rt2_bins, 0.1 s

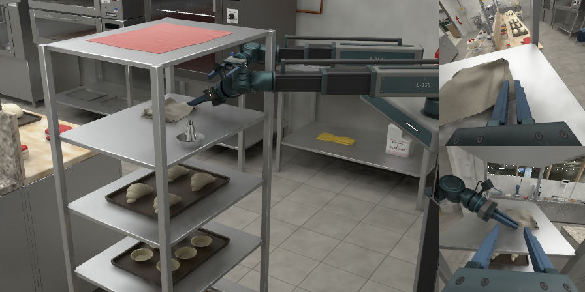R 749 -185 1402, 69 70 -19, 71 -70 0, 51. L 852 -104 1334, 62 -63 -48, -75 -65 -11, 11. Camera 1069 1814 1954, -15 -91 -38, -99 16 -1

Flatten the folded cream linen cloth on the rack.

0 128 128 128 128 128 128 92 129 128 127 129 129 128 220
